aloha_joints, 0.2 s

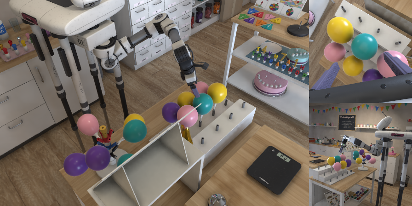R joints -63 112 81 105 88 95 100, 751 121 1130, 22 29 -93, 62 -78 -9, 110. Torso joints 687. Base. Camera 1250 -767 2004, -47 54 -70, 78 63 -5
[-1.105, 1.950, 1.410, 1.826, 1.531, 1.656, 1.753, 1.00, 0.687, 0.000, 0.000, 0.000]

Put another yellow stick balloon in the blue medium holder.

[-1.164, 1.919, 1.449, 1.779, 1.600, 1.604, 1.739, 1.00, 0.687, 0.000, 0.000, 0.000]
